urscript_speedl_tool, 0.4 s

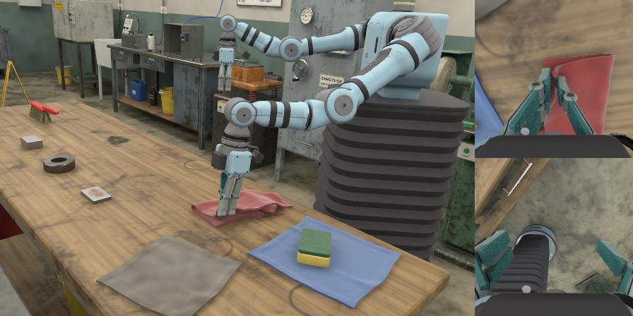R -29 277 1536, 0 100 0, 4 0 100, 120. L -6 445 883, -10 99 -10, -55 3 84, 8. Camera 484, 2 34 94, 100 -5 0

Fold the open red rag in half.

speedl(in_tool([0.000, 0.000, 0.000, 0.00, 0.00, 0.00]), a=5) # right
rq_move(0) # right
speedl(in_tool([0.037, 0.027, 0.007, -0.26, 0.10, 0.12]), a=5) # left
rq_move(237) # left
